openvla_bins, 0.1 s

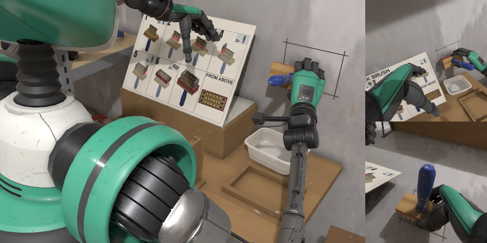R 304 -116 985, 17 -28 95, 17 -94 -31, 54, tips 17 9 125, 21 78 126, 4 78 125, -12 78 121, -28 79 110. L 51 -192 942, 40 82 41, -62 57 -53, 96, tips 15 12 123, 21 -104 125, 4 -106 126, -12 -107 122, -28 -105 102. Base. Camera 692, -1 -85 -53

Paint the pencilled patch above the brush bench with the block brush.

128 128 128 128 128 128 105 128 128 128 128 128 128 128 128 128 128 128 128 128 128 128 128 128 128 128 128 128 255 128 128 128 128 128 128 128 128 128 128 128 128 128 128 128 128 128 128
